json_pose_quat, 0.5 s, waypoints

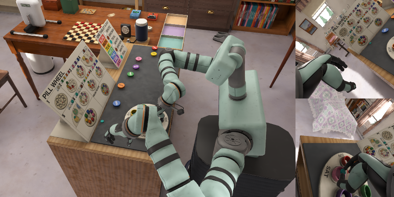R 427 73 50, -7 -6 -100, 88 47 -9, 5, tips 14 26 90, 15 51 92, 6 36 59. L 510 300 209, 0 0 -100, -100 7 0, 45, tips 13 -11 105, 18 -69 106, 3 -68 105. Camera 325 713 881, 15 -68 -72, -98 -22 1
{"right": {"position": [0.427, 0.073, 0.050], "rotation": [0.016, -0.515, -0.856, 0.045], "gripper": 0.005, "thumb": [0.014, 0.026, 0.090], "index": [0.015, 0.051, 0.092], "middle": [0.006, 0.036, 0.059]}, "left": {"position": [0.510, 0.300, 0.209], "rotation": [0.003, 0.682, -0.732, 0.000], "gripper": 0.045, "thumb": [0.013, -0.011, 0.105], "index": [0.018, -0.069, 0.106], "middle": [0.003, -0.068, 0.105]}}

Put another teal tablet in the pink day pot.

{"right": {"position": [0.427, 0.071, 0.050], "rotation": [0.016, -0.515, -0.856, 0.044], "gripper": 0.003, "thumb": [0.014, 0.027, 0.089], "index": [0.015, 0.050, 0.091]}, "left": {"gripper": 0.046, "thumb": [0.013, -0.010, 0.105], "middle": [0.003, -0.069, 0.106]}}
